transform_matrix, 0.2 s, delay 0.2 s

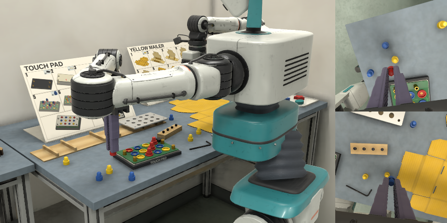R 358 -138 975, 0 -1 -100, 0 -100 1, 12. L 343 312 908, 0 1 -100, 97 -23 -1, 12. Base. Camera -446 1027 1354, 60 -74 -30, -78 -63 0
right matrix: 1.000 -0.005 0.003 0.358 -0.005 -1.000 -0.006 -0.138 0.003 0.006 -1.000 0.975; gripper: 0.012
left matrix: 0.232 0.973 -0.004 0.343 0.973 -0.232 0.006 0.312 0.004 -0.005 -1.000 0.908; gripper: 0.012
base: 0.000 0.000 0.000

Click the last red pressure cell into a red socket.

right matrix: 1.000 -0.005 0.002 0.358 -0.005 -1.000 -0.005 -0.138 0.002 0.005 -1.000 0.975; gripper: 0.000
left matrix: 0.233 0.973 -0.001 0.373 0.973 -0.233 0.001 0.246 0.000 -0.001 -1.000 0.911; gripper: 0.000
